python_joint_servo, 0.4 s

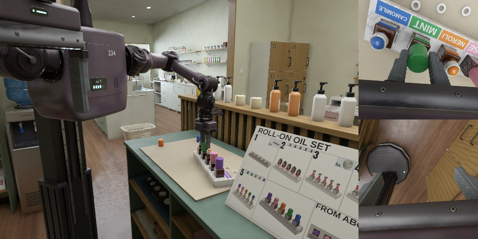R joints -5 132 15 106 -84 42 115, 402 -400 426, 0 0 -100, 0 -100 0, 110. L joints 42 92 -65 115 -68 -9 -13, 330 422 109, 0 0 -100, 81 -58 0, 30. Torso joints 858. Base. Camera 666 -571 478, -42 88 -23, 90 43 -1
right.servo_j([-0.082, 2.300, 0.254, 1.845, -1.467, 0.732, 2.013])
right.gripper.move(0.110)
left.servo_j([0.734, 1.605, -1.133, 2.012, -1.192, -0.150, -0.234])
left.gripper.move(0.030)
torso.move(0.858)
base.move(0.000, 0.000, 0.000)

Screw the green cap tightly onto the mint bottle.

right.servo_j([-0.080, 2.299, 0.253, 1.846, -1.468, 0.732, 2.013])
left.servo_j([0.704, 1.607, -1.107, 2.009, -1.189, -0.143, -1.108])
left.gripper.move(0.020)
